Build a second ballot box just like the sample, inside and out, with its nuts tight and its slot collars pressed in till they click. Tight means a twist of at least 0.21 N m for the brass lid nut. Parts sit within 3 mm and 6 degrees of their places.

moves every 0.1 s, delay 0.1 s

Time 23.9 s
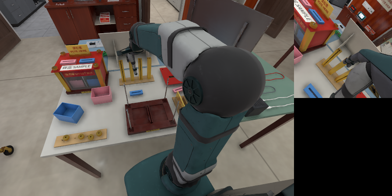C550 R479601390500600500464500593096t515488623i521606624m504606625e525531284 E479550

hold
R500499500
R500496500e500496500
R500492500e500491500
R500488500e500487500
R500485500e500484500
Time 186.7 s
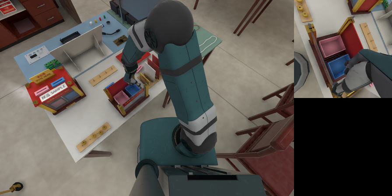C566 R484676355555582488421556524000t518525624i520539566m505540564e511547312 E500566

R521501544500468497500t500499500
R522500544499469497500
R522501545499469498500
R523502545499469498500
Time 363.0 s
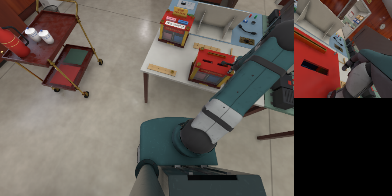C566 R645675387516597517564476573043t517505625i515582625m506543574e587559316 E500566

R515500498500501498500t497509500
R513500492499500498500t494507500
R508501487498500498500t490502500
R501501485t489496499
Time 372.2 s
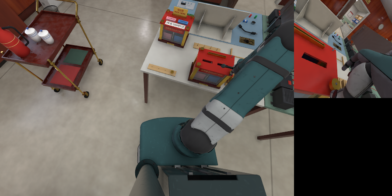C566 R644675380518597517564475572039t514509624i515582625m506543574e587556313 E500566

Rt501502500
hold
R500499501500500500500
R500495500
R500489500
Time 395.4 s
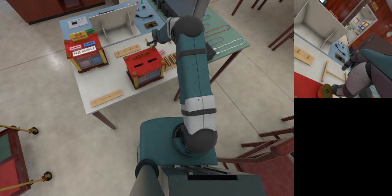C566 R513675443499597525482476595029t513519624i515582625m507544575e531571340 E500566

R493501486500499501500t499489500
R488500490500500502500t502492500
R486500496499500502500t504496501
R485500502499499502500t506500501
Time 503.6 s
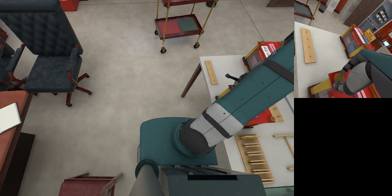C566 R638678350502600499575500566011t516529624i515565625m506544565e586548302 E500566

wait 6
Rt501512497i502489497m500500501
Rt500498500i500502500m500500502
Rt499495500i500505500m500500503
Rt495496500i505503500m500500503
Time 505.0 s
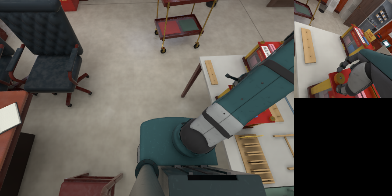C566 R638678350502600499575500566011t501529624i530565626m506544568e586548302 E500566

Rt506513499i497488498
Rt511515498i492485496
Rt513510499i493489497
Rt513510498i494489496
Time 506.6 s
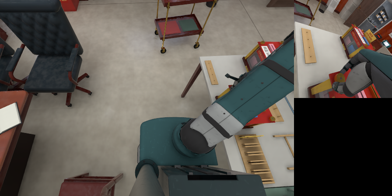C566 R638678350502600499575500567017t517525624i515570625m506544570e586548302 E500566

Rt485504500i514496500
Rt484507500i514493500
Rt491508500i508492500
Rt502511499i500490498
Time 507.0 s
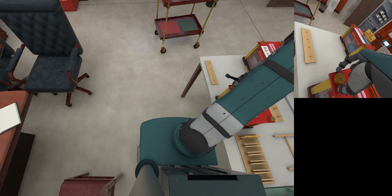C566 R638678350502600499575500566008t499530624i531563626m506544570e586548302 E500566

Rt510515498i494486496
Rt511515498i492486496
Rt512510499i493489497
Rt513510498
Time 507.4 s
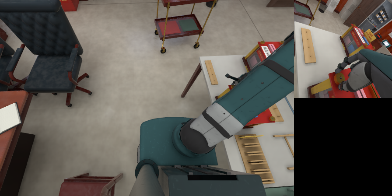C566 R638677350502600499575500566003t502534624i528560626m506544570e586548302 E500566

Rt514511497i494489495
Ri494489495
Rt513513496i493488495
Rt514513495i493488495
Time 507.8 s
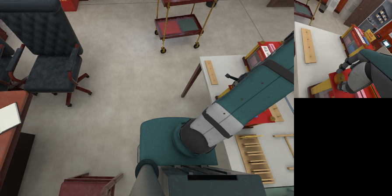C566 R638678350502600499575500567006t505532624i523562626m506544570e586548302 E500566

Rt515514495
Ri497486495
Rt514517495
Rt510512497i499490497
Rt510502499i498500499
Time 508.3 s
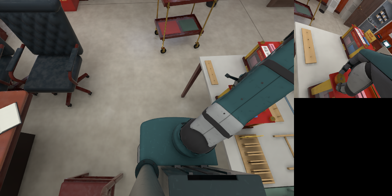C566 R637678351502600499574500567010t507529624i517564625m506544570e586548302 E500566

Rt511496500i498506500
hold
Rt502497500
Rt499498500
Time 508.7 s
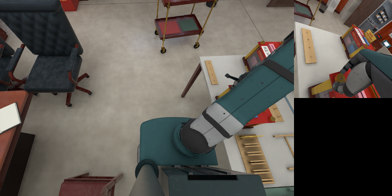C566 R638678350502600499575500567016t518526624i515569626m506544570e586548302 E500566

hold
Rt500501500
Rt499500500m500500502
Rt498499501m500499504
hold
Rt499503501i500494500m500500502
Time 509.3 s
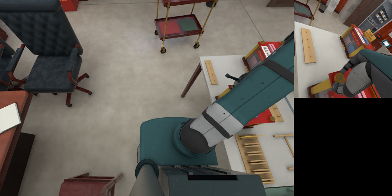C566 R638678350502600499575500566018t516524624i515570626m506543573e586548302 E500566

Rt500505500
Rt500506500i501494500
Rt500505500i501499500
Rt500504499i501493498
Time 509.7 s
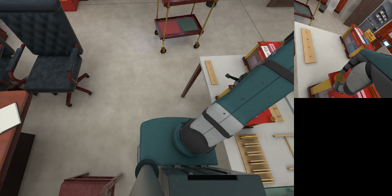C566 R638678350502600499575500566012t515528625i515567626m506543574e586548302 E500566

Rt500509497i501488496m500500497
Rt501514496i502482495
Rt501514496i502484496m500500497
Rm500500497
Rm500500497
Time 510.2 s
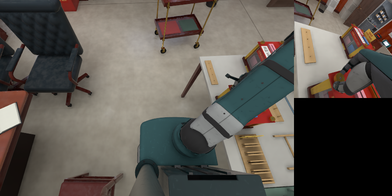C566 R638678350502600499575500566011t516528624i515565626m506543571e586548302 E500566

Ri503485495m500500497
hold
Rm500500497
hold
Rm500500497
hold
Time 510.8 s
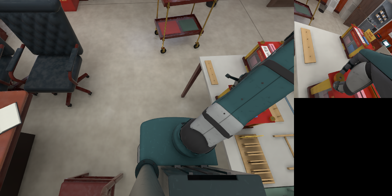C566 R638678350502600499575500566011t516529624i516565626m507544565e586548302 E500566

hold
Rm500501499
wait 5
Rt501509498i501491498m500500501
Rt500497500i500503500m500500502
Rt498495500i501505500m500500503
Rt493497500i506503500m500500503
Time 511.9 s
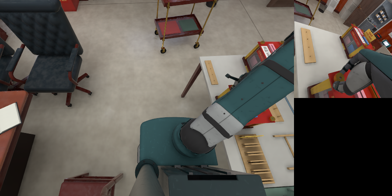C566 R638678350502600499575500566014t516527624i516567626m507544565e586548302 E500566

Rt488501500i512498500
Rt485506500i514494500m500500502
Rt490508500i510492500
Rt498510500i502491499m500500502
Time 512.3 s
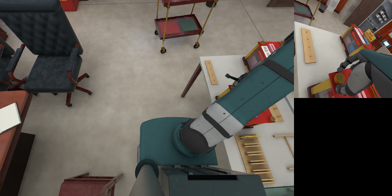C566 R638678350502600499575500566012t502528625i530565626m507544568e586548302 E500566

Rt507513499i495487497
Rt512515498i492485496
Rt513510499i493489497
Rt513509498i493489496
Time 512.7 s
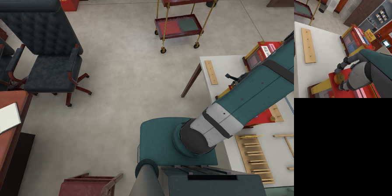C566 R638678350502600499575500566002t502534625i530558626m507544569e586548302 E500566

Rt513510498i493489495m500500501
Rt513511497
Rt514513496i494489495
Ri493488495
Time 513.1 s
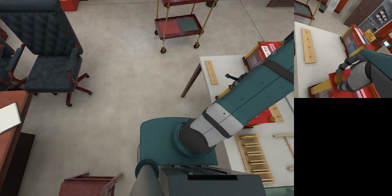C566 R638678350502600499575500567006t505531625i525560626m507544570e586548302 E500566

Rt514514495
Rt514515495i495486495
hold
Rt510499500i496502500
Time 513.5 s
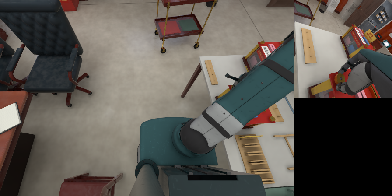C566 R638678351502600499574500567010t507529624i517563626m507544570e586548302 E500566

Rt511496500i498505500
Rt508497500i498505500
Rt498497500i503503500
Rt489500500i510500500
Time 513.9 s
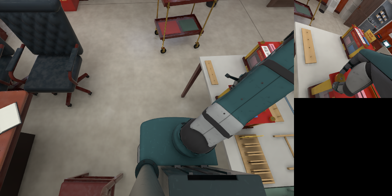C566 R638678350502600499575500567016t517525624i515568626m507544570e586548302 E500566

Rt484504500i515496500
Rt485507500i514493500
Rt493509500i506492499
Rt504512499i498488497
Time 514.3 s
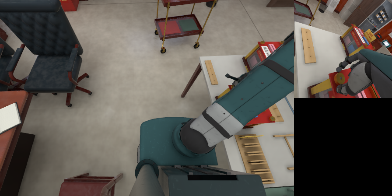C566 R638678350502600499575500566010t500529625i532564626m507544570e586548302 E500566

Rt511515498i492485496
Rt514510499
hold
Rt513510498i494489495
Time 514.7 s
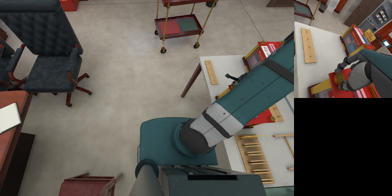C566 R638678350502600499575500566003t503534625i529559626m507544570e586548302 E500566

Rt512511497i493489495
Rt513512496i492489495
Rt513513496i492489495
Rt514514495i493488495
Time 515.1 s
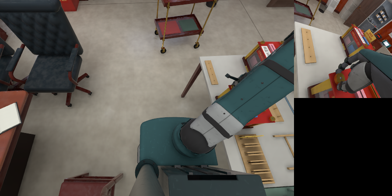C566 R638678350502600499575500567007t506531624i524561626m507544570e586548302 E500566

Rt514515495i495487495
Rt514516495i497486495
Rt510515496
Rt510510498i499492498
